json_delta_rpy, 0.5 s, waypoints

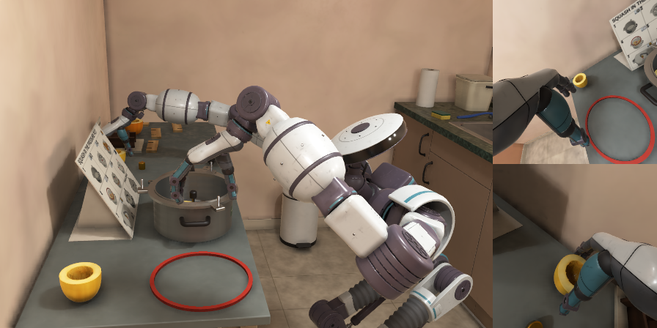R 784 -891 66, 0 0 -100, 98 -17 0, 119, tips 21 -13 152, 33 127 154, 9 129 154. L 746 99 280, 0 0 -100, -97 26 0, 108, tips 21 6 153, 34 -122 155, 9 -123 154. Base. Camera 1144 1121 762, -41 -84 -34, -90 43 4

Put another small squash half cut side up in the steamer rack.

{"right": {"position": {"x": 0.0, "y": 0.4, "z": 0.5}, "grip": 0.71, "thumb": {"thumb_x": 0.2, "thumb_y": 19.8, "thumb_z": 1.2}, "index": {"index_x": 0.5, "index_y": -17.8, "index_z": 0.7}, "middle": {"middle_x": -0.1, "middle_y": -19.7, "middle_z": 0.0}}, "left": {"position": {"x": 0.1, "y": -0.5, "z": 0.1}, "rotation": {"roll": 0.3, "pitch": -0.1, "yaw": 0.2}, "thumb": {"thumb_x": 0.1, "thumb_y": 0.3, "thumb_z": -0.8}, "index": {"index_x": -0.7, "index_y": -0.6, "index_z": 0.7}, "middle": {"middle_x": -0.1, "middle_y": 0.1, "middle_z": 0.0}}, "base": {"forward": -0.2, "left": 0.1, "turn_left": 0.0}}
